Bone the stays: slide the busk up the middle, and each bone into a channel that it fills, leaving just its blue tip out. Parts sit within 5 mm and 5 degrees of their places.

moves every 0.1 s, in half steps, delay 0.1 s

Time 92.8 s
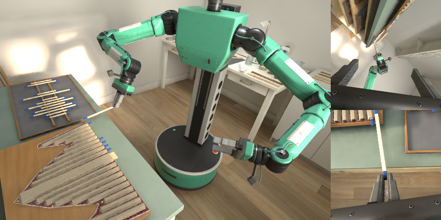C535 R450640448466587464427500568007e419589549 L554625379407508537473418450110e672597420

R528512482
R505520494
R496522498498500499500
R496518500
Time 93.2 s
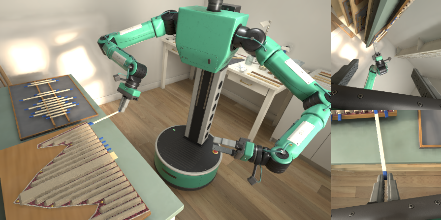C535 R455644444466587464426500567007e422592541 L554625379407508537473418450110e672597420

hold
hold
R501498503
hold
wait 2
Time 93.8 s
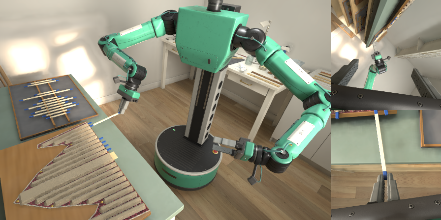C535 R455645444466587463426500567007e422593541 L555625379407508537473418450110e673597420

R498500504
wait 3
R501498503
hold
R500498500
R497498496
R494498493
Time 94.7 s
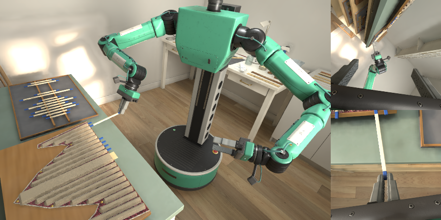C535 R455646444466587463426500567007e422593542 L555625379407508537473418450110e672597420

R492498494
R493498497
hold
hold
